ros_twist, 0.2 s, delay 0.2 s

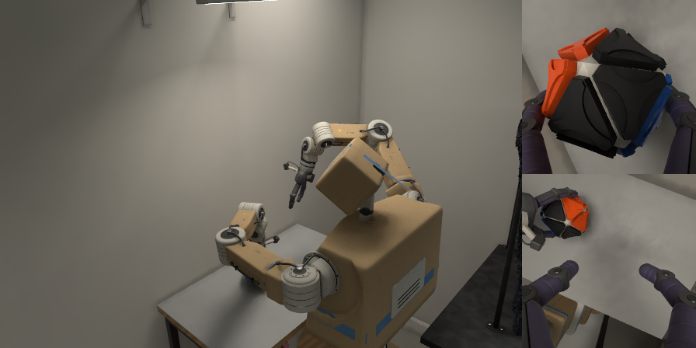R 451 -191 288, 21 21 -95, 33 -93 -14, 66, tips 0 -41 146, 0 41 146. L 487 -8 72, 27 -25 -93, -89 30 -33, 115, tips 0 64 148, 0 -68 148. Base. Camera -529 935 1020, 67 -64 -38, -71 -70 -5

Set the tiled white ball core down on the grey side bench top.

right_twist: {linear: {x: 0.000, y: 0.000, z: 0.000}, angular: {x: 0.00, y: 0.00, z: 0.00}}
right_gripper: {position: 0.066}
right_thumb: {thumb_x: 0.000, thumb_y: 0.000, thumb_z: 0.000}
right_index: {index_x: 0.000, index_y: 0.000, index_z: 0.000}
left_twist: {linear: {x: 0.000, y: 0.000, z: 0.000}, angular: {x: 0.00, y: 0.00, z: 0.00}}
left_gripper: {position: 0.123}
left_thumb: {thumb_x: 0.000, thumb_y: 0.013, thumb_z: -0.001}
left_index: {index_x: 0.000, index_y: -0.005, index_z: 0.004}
cmd_vel: {linear: {x: 0.000, y: 0.000}, angular: {z: 0.00}}
